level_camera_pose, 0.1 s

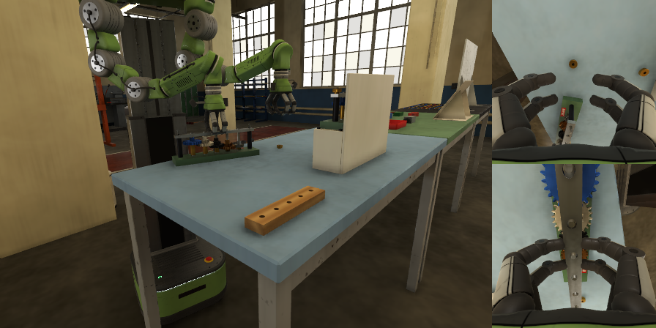R -119 166 1015, 0 100 1, -40 0 92, 19, tips 18 -18 130, 18 16 130, -18 17 130, -18 -18 130. L 144 114 1160, 0 100 0, 57 0 -82, 50, tips 18 33 132, 18 -33 132, -18 -32 132, -18 33 131. Base. Camera 1118, -1 27 96, 100 3 0
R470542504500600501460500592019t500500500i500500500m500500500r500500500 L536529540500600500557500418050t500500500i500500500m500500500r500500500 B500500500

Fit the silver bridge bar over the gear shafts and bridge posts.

R470541504500600501460500592003t500504498i500494497m500493497r500507497 L536529540500600500559500419050
